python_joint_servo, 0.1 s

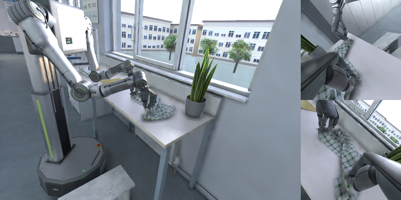R joints 30 3 83 34 -87 -47, 670 -113 930, -1 0 -100, 48 88 -1, 0, tips 15 53 145, 26 57 149, 2 59 151, -15 58 145, -33 59 130. L joints 8 1 112 28 -92 -40, 525 154 914, 0 -1 -100, -64 77 -1, 0, tips 18 -45 148, 26 -61 150, 2 -58 149, -15 -57 145, -33 -60 130. Torso joints 898. Camera 738 -1000 1380, -4 91 -41, 99 8 9
right.servo_j([0.525, 0.052, 1.444, 0.587, -1.524, -0.829])
right.gripper.move(0.000)
right.move_thumb(0.015, 0.053, 0.145)
right.move_index(0.026, 0.057, 0.149)
right.move_middle(0.002, 0.059, 0.151)
right.move_ring(-0.015, 0.058, 0.145)
right.move_little(-0.033, 0.059, 0.130)
left.servo_j([0.141, 0.009, 1.956, 0.480, -1.606, -0.696])
left.gripper.move(0.000)
left.move_thumb(0.018, -0.045, 0.148)
left.move_index(0.026, -0.061, 0.150)
left.move_middle(0.002, -0.058, 0.149)
left.move_ring(-0.015, -0.057, 0.145)
left.move_little(-0.033, -0.060, 0.130)
torso.move(0.898)

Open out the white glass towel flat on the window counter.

right.servo_j([0.539, 0.022, 1.354, 0.545, -1.430, -0.839])
right.move_thumb(0.023, 0.083, 0.128)
right.move_index(0.022, 0.036, 0.138)
right.move_middle(0.006, 0.046, 0.143)
right.move_little(-0.033, 0.060, 0.130)
left.servo_j([0.148, 0.021, 1.984, 0.492, -1.634, -0.674])
left.move_thumb(0.023, -0.089, 0.126)
left.move_index(0.022, -0.035, 0.138)
left.move_middle(0.005, -0.047, 0.143)
left.move_ring(-0.015, -0.058, 0.145)
